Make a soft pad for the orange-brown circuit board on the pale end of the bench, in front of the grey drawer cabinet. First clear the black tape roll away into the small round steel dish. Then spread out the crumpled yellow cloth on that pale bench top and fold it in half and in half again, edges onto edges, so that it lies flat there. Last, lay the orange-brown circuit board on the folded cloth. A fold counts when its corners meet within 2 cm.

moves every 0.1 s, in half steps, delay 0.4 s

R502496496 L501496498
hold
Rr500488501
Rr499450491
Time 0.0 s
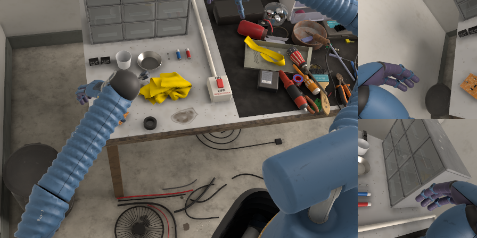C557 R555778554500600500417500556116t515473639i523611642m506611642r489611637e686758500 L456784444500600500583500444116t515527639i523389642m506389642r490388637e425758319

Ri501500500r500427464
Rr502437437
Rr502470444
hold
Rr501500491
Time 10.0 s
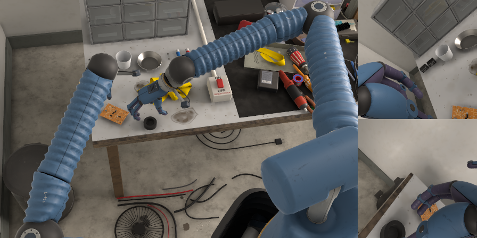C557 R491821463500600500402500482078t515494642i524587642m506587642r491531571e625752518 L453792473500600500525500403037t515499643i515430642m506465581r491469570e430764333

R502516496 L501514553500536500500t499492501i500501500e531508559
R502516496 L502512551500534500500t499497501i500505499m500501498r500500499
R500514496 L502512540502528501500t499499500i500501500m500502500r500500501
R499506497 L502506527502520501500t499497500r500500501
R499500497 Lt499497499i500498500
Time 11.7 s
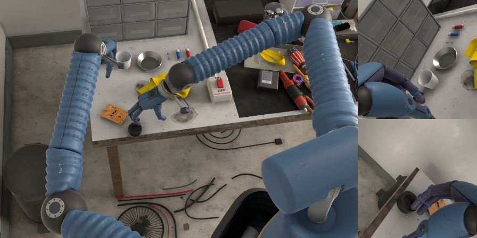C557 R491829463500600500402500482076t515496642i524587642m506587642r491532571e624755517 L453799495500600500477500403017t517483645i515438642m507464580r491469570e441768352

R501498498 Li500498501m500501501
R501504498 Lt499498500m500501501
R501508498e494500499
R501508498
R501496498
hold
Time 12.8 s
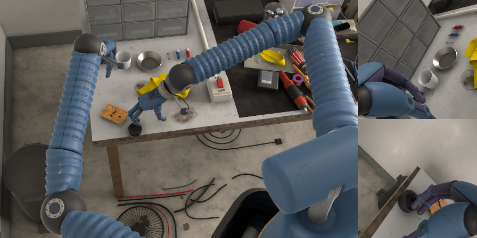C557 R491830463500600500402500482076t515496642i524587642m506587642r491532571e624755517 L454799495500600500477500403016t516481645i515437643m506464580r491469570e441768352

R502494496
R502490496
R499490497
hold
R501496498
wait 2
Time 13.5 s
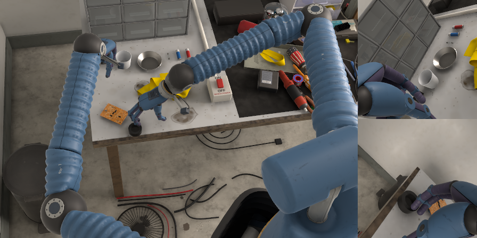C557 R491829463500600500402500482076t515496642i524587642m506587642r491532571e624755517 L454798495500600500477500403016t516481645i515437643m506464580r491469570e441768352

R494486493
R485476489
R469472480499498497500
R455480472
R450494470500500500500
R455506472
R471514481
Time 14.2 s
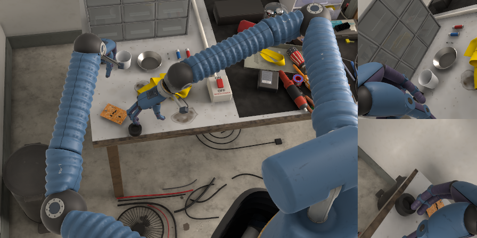C557 R489826462500600500402500482076t515496642i524586642m506587642r491532571e620754518 L454798495500600500477500403016t516481645i515437643m506464580r491469570e440768352

R485514489
R495508496
R500500496
hold
hold
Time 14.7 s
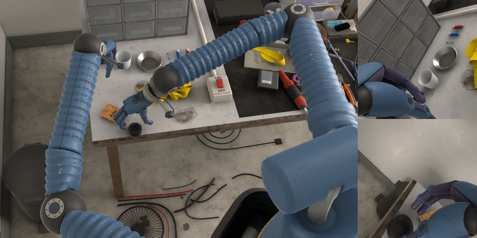C557 R478827456501600500402501481076t515496642i524586642m506587642r491532571e609756517 L454799495500600500477500403016t516481645i515437643m506464580r491469570e441768352

hold
R501500498
R501504498
R501508498
R501508498
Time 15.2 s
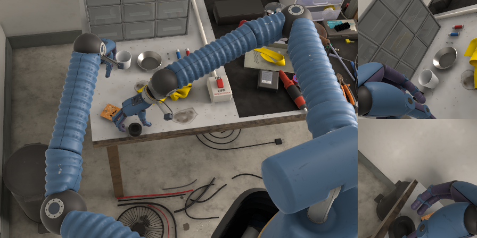C557 R478828456500600500402500481076t515496642i524586642m506587642r491532571e608756517 L453798495500600500477500403016t516481645i515437643m506464580r491469570e440768352

R501508498
R501508498
R501508498
R501508498
R499508497e494502499
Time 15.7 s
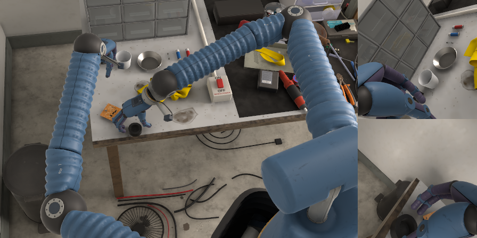C557 R478831456500600500402500481076t515496642i524586642m506587642r491532571e608757517 L454799495500600500477500403016t516481645i515437643m506464580r491469570e441768352

R499508497
R501508498
R503510499
R501496498i500501500
hold
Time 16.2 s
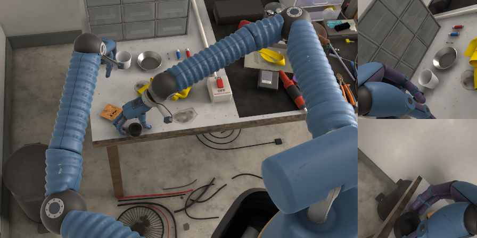C557 R478834456500600500402500481076t515496642i524586642m506587642r491532571e608758517 L454799495500600500477500403016t516481645i515437643m506464580r491469570e441768352

hold
hold
hold
Rm500499500
hold
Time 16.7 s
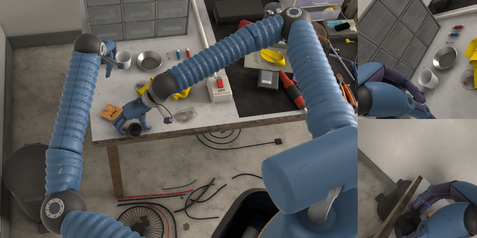C557 R478834456500600500402500481076t515496642i524587642m506588642r491532571e608758517 L454799495500600500477500403016t516481645i515437643m506464580r491469570e441768352

R501494498
R501490498
hold
hold
R502496496
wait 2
Rt500502500i500497500m500498500
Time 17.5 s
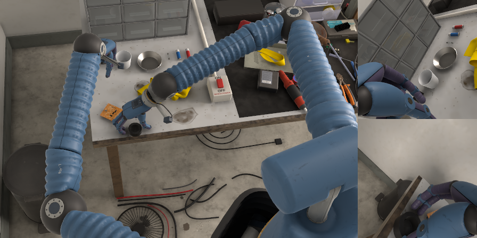C557 R478833456500600500402500481076t515496642i524587642m506587642r491532571e608758517 L454798495500600500477500403016t516481645i515437643m506464580r491469570e441768352

Rt500506501i500494500m500494500
Rt500509501i500491500m500491500
Rt500510501i500490500m500489500
Rt500511501i500489500m500489500
Rt500505501i500490500m500494500
Rt500499500i500495500m500501500
Rt500506501i499499499m500497499r500500499
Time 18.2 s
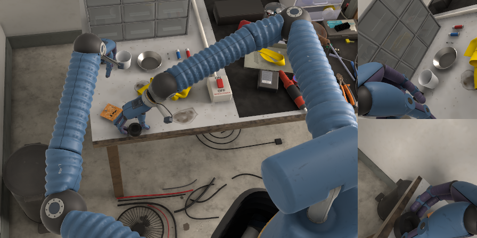C557 R478833456500600500402500481054t515507644i524577642m506576642r491532571e608758517 L454799495500600500477500403016t516481645i515437643m506464580r491469570e441768352

Rt500516502i499497499m500495498r500500496
Rt501523502i499493498m500491497
Ri499491498m500490497r500500496
Ri499490498m500489497r500501496
hold
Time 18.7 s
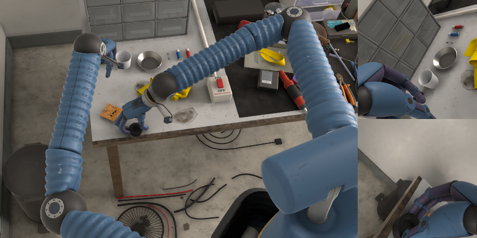C557 R478833456500600500402500481049t515509644i524573642m506574642r491532569e608758517 L454799495500600500477500403016t516481645i515437643m506464580r491469570e441768352

Rr500501497
Rr500501497
hold
R502490501r500501497
R503480503
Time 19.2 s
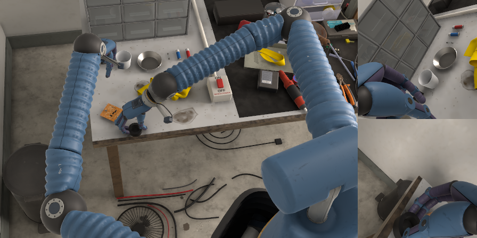C557 R478833456500600500402500481047t515511645i524573642m506574642r491533563e608758517 L454799495500600500477500403016t516481645i515437643m506464580r491469570e441768352

R506462511r500501497
R511448520500502500500
R516438538500508500500
R520436554500514500500e542472503
R526442572500518500500
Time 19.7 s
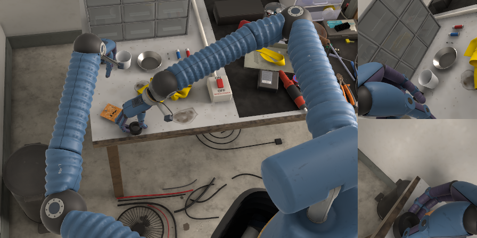C557 R479830458500600500402500481047t515511645i524573642m506574642r491534559e610756517 L454799495500600500477500403016t516481645i515437643m506464580r491469570e441768352

R528448586500522500500
R528458597501526498500
R522464601502526501500e545490497
R515476602502522501500e534492497
R510486604500518500500e525498498
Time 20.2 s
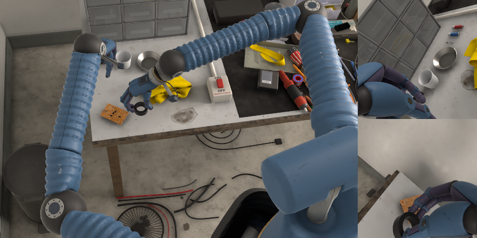C557 R485815476500600499400500497047t515511645i524573642m506574642r491535558e623750518 L454798495500600500477500403016t516481645i515437643m506464580r491469570e440768352

R505494609501516498500e518504499
R501500609503516499500e509506499
R498506606502514501500e500506500
R499510600502512501500t502518501m500490497r499501500
R500520587502510501500
